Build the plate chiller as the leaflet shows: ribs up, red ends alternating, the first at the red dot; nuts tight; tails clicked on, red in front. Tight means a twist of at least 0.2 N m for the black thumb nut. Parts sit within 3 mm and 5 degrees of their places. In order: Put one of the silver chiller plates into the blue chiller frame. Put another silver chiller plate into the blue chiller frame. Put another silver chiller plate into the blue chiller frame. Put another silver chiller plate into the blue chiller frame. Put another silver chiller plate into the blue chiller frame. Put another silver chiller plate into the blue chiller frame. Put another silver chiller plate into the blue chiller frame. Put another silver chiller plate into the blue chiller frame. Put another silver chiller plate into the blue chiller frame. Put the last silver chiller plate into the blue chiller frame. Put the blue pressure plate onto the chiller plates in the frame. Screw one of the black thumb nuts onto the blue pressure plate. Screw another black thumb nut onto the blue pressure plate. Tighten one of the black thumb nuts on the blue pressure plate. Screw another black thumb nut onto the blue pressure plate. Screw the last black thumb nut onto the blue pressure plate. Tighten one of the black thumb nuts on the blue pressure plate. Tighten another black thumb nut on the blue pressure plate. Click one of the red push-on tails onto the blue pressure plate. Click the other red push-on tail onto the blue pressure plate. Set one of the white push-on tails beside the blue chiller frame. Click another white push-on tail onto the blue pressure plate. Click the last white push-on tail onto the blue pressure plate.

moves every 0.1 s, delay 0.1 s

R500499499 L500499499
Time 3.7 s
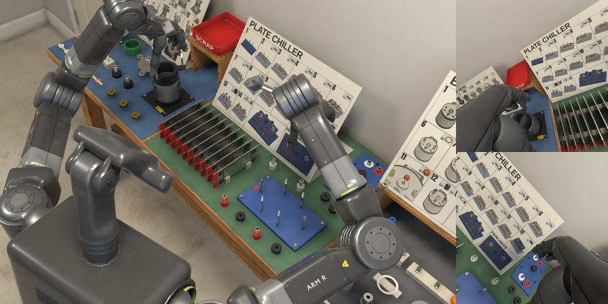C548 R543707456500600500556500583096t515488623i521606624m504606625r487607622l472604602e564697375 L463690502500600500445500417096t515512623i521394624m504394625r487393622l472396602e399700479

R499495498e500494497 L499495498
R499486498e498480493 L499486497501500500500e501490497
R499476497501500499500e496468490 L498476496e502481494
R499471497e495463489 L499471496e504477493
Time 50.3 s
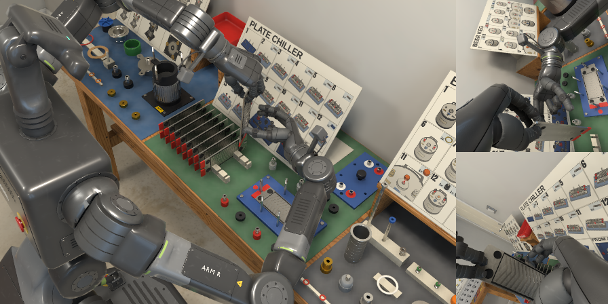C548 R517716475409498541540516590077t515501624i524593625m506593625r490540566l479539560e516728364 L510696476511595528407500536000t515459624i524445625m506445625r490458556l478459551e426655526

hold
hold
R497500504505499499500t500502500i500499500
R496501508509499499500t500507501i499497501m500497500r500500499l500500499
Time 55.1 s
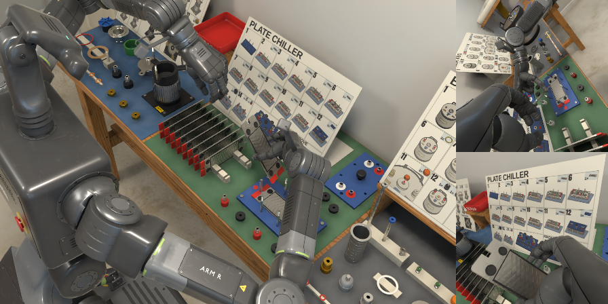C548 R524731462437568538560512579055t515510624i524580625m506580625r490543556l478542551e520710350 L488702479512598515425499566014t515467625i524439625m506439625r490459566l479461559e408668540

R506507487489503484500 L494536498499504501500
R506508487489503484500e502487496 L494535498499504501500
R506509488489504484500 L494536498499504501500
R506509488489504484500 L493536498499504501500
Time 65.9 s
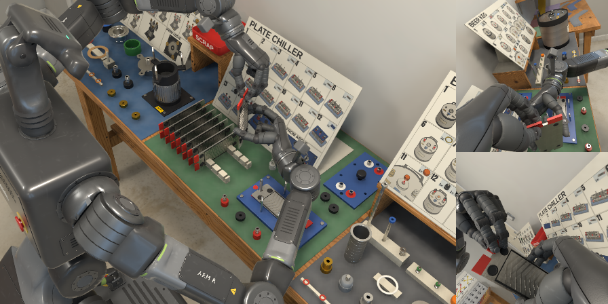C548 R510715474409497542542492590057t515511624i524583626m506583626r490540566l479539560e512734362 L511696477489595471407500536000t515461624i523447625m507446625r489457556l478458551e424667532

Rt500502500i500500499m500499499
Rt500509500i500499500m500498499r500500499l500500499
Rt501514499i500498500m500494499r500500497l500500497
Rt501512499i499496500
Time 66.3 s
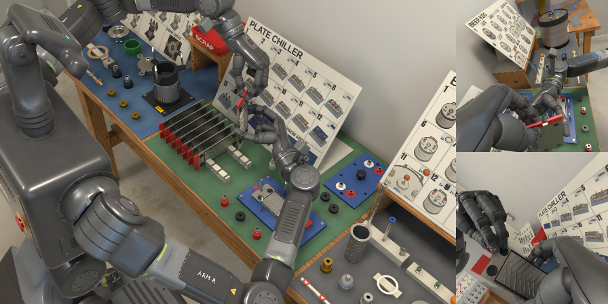C548 R510715474409497542542492590056t515511624i524582625m506582625r490540566l479539559e512734362 L511696477489595471407500537000t515461624i523447625m507446626r489457556l478458551e424667532

Rt501511499i499494500m500493499r500500497
Rr500500497l501501498
Rl501501498 Lm499505497
Rr500500497l501501498
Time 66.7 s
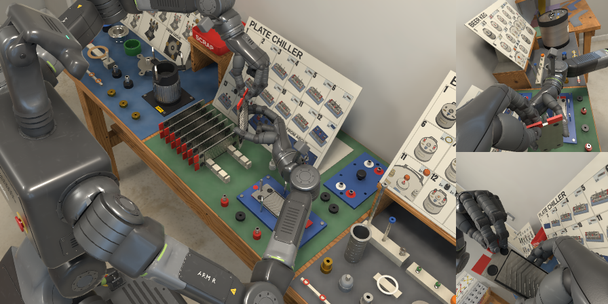C548 R510715474409497542542492590055t515512624i523582626m506582625r490540562l479540556e512734362 L511696477489595471407500536000t514461624i523447625m507446626r489457556l478458551e424667532

Rr500500497l500500498
L498497500t501493498i500503499m500503499
Rr500501497l500500498 L498494500t501500500i500500501m501500500
L498487500t500501500i500499500m500499500
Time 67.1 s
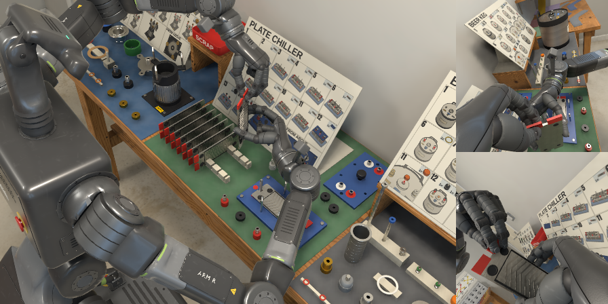C548 R511715474409497542542492590055t515512624i523581626m506582625r490540559l479540554e512734362 L511696477489595471407500537000t514461624i523447625m507445625r489457556l478458551e424667532

L499479500t500502500i499498500m500498500
R500500498499501498500i500495499r499501499l500501499 L499477500t500502500i500498499m500498500
R502501496496502495500 L498479499t500504500i500495500m500496500r500501501l500501501
R504503493493503492500 L497485503500501500500t500505500i500494500m500495500r500500503l500500503
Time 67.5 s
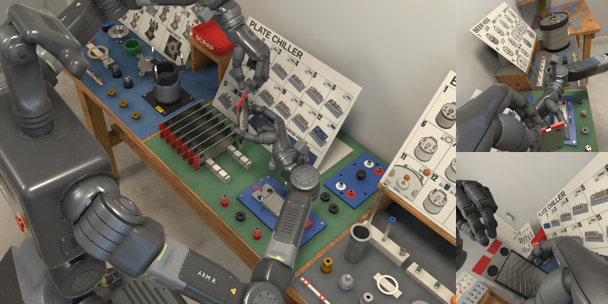C548 R511716473410499543543493590055t514512624i523581625m506582625r490541557l479541552e512733361 L511688477489595471407500536005t514463625i523444625m507443626r489457556l478458551e425663530

R507505491490503488500r500501499l500501499 L496492509501504499500i500495500r500501504l500501504
R508508489488504486500 L494498517502507499500r501503504l501502506
R509508488488505485500 L493500523503509498500t501501500r500502506l501502503e495503504
R508509488488505485500 L492502527503511498500r500501505
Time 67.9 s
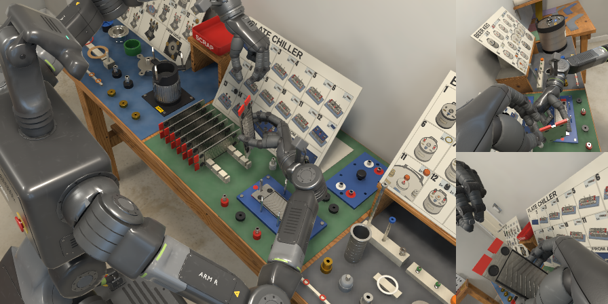C548 R514720469413520546546498589055t514512624i524581625m506582625r490542556l478542551e516724354 L510686481488596474410501543014t514468625i523439625m507439626r490460561l478460556e424664531

R507508488488505485500 L491505529504512498500l500500502
R507508489488505485500 L492511528503512498500r500500502
R507508489488504486500 L493517527503511497500
R507508490488504486500e505477491 L495525522503510498500r500500501
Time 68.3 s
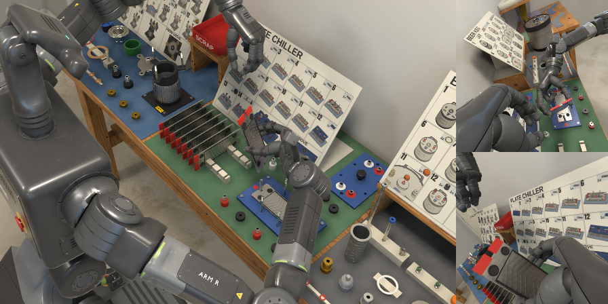C548 R518725465424545546553503585055t514512624i524581625m506582625r490542556l478542551e518714348 L507689493488597480418501557014t515468625i523439625m507439626r490460565l478460558e422669533

R508508490488505485500 L496529517503508498500
R508507489488505485500 L498532512502506499500l501501501
R507508488487505485500 L499534509502505499500e498518504
R506509489487504485500 L499535507501504499500e500516503
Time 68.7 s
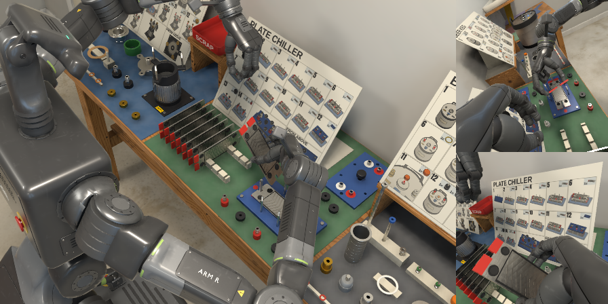C548 R522730460438567541559506580055t514512624i524581625m506582625r490542556l478542551e519707345 L506702500488598485425501566014t515468625i523439625m507439626r490460566l478461559e422676535

R507509489488504485500 L499535506501504499500e498517503
R507509490488505485500 L499535507501504499500e499518502
R506510490488505485500 L499536508501504499500e501519501
R506509490488505485500 L500535508501504499500
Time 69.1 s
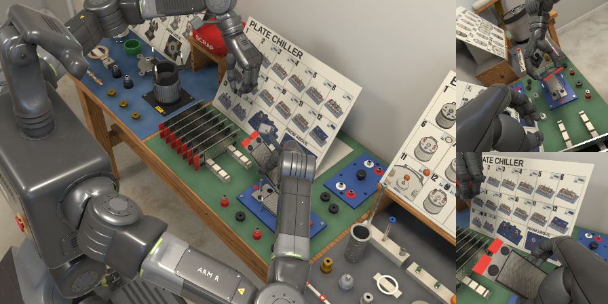C548 R527736455457585531566507575055t514512624i524581625m506582625r490542556l478542551e520703344 L507717503488599487429501570014t515468625i523439625m507439626r490460566l479461559e421684536

R506510489488504486500 L500535507501503499500
R506510490487504486500 L500536505501503499500
R506510490487505485500 L499536505502503499500
R505510492488504486500 L500534504501503499500
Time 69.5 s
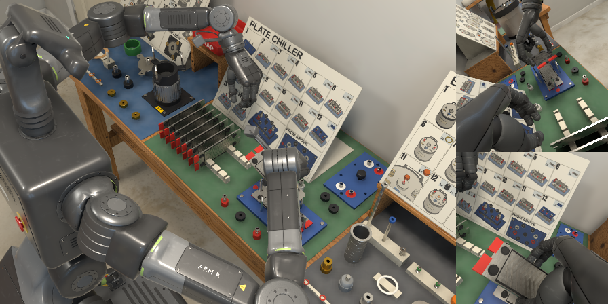C548 R531741450477596517572505569055t515512624i524581625m506582625r490542556l478542551e521703346 L507733506489599489433500574014t515468625i523439625m507439626r490460566l479461559e422692536

R505510492489504487500 L500533503501502499500e502515497
R504512493491503489500 L500530502e502513497
R503517495494502492500 L499525501e501511498
R501519497496501495500 L499519500e501510498
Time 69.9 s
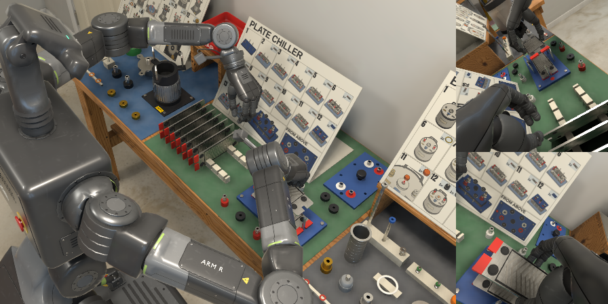C548 R534746446495600504576502565055t515512624i524581625m506582625r490542556l478542551e521704349 L508746507489599491434500575014t515468625i523439625m507439626r490460566l479461559e422698535

R500516498 L499512500e501506499
R499511499499501499500 L499507500
R499506500 L498504501
R499501501
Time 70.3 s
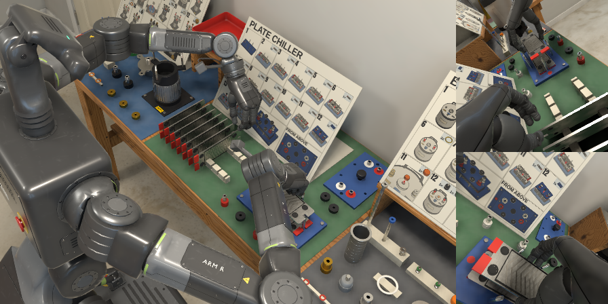C548 R534753445498600501577501564055t515512624i524581625m506581625r490542556l478542551e521707350 L508752507489599491434500575014t515468625i523439625m507439626r490460566l479461559e422700535

hold
hold
hold
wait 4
R500500502498499497500 L499501499500501500500
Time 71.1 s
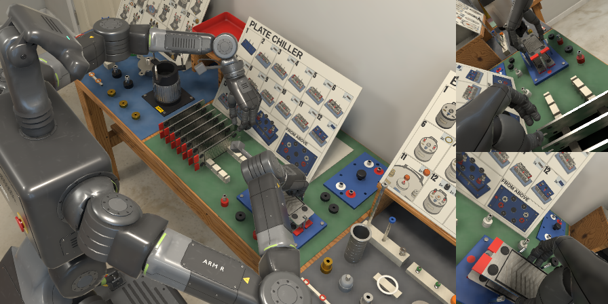C548 R534754446498600501577501564055t515512624i524581625m506581625r490542556l478542551e521707350 L508752507489599491434500575014t515468625i523439625m507439626r490460566l479461559e422700535

R500501503496499495500 L499503498
R501502503497499496500 L499504498
R501501502 L499503499
R500501501 L499503499
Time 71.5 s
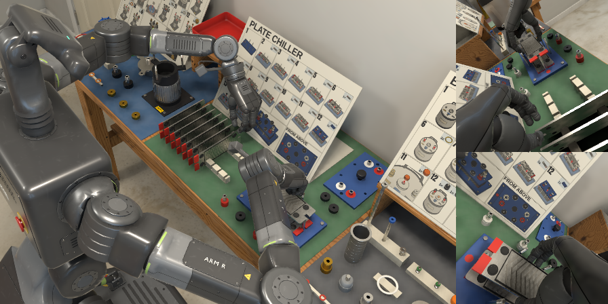C548 R535755447502600497576500565055t515512624i524581625m506581625r490542556l478542551e522708352 L508754507489599491435500576014t515468625i523439625m507439626r490460566l479461559e423701534

R498501501 L499504499500501500500
R497502501 L499504499
R497502499 L499504499
R498500498 L498504499
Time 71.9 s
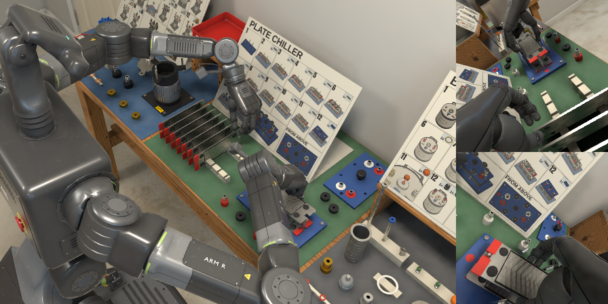C548 R535756447502600497576500565055t515512624i524581625m506581625r490542556l478542551e522708353 L508756506489599491436500576014t515468625i523439625m507439626r490460566l479461559e423702534

R500499497 L498504499
R501499500 L498503500
R501500502t499512499i500496500r500501500 L499503500
R499505502 L499503500
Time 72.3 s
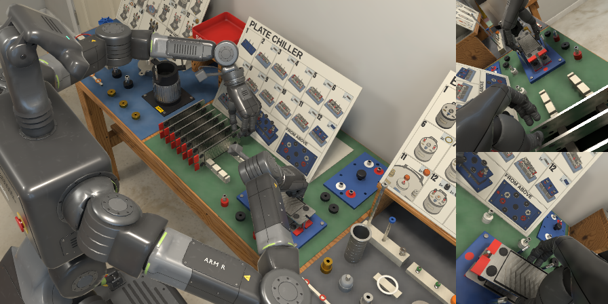C548 R535757446502600497576500565055t515511624i524581625m506581625r490542556l478542551e522708352 L508757506489599491436500576014t515468625i523439625m507439626r490460566l479461559e423703534

R498510501 L498504500
R499513501 L498503500
R499513501 L498503500
R499512500
